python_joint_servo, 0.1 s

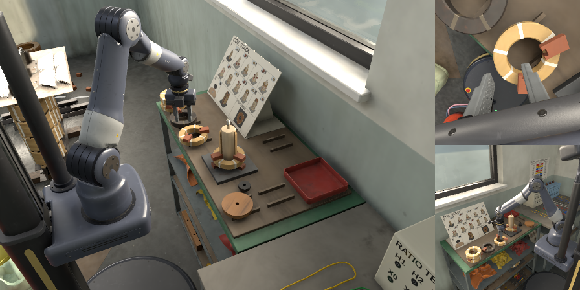R joints -42 40 87 0 54 -21, 405 309 118, 0 0 -100, 89 -45 0, 40. Torso joints 531. Base. Camera 119 -799 881, 28 73 -62, 92 -39 -4
arm.servo_j([-0.732, 0.695, 1.511, -0.006, 0.936, -0.373])
arm.gripper.move(0.040)
torso.move(0.531)
base.move(0.000, 0.000, 0.000)

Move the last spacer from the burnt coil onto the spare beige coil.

arm.servo_j([-0.796, 0.774, 1.359, 0.004, 1.007, -0.558])
